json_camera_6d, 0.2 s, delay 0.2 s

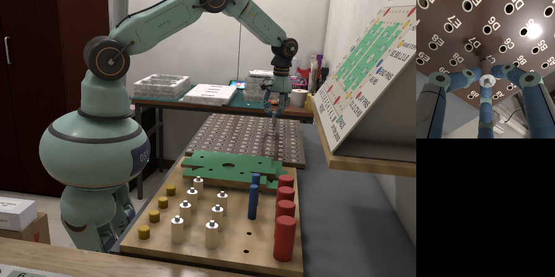R 261 -96 1448, -6 94 35, -12 -35 93, 15, tips 0 -14 145, 16 8 146, -11 7 145. Base. Camera 1311, 3 -95 -32
{"arm": {"position": [0.261, -0.096, 1.448], "rotation": [-0.990, -0.013, -0.139, -0.125, -0.354, 0.927], "gripper": 0.015, "thumb": [0.000, -0.014, 0.145], "index": [0.016, 0.008, 0.146], "middle": [-0.011, 0.007, 0.145]}, "base": [0.000, 0.000, 0.000]}

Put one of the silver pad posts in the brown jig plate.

{"arm": {"position": [0.261, -0.089, 1.451], "rotation": [-0.990, -0.013, -0.138, -0.125, -0.354, 0.927], "gripper": 0.022, "thumb": [0.001, 0.010, 0.130], "index": [-0.021, -0.013, 0.114], "middle": [0.022, -0.007, 0.119]}, "base": [0.000, 0.000, 0.000]}
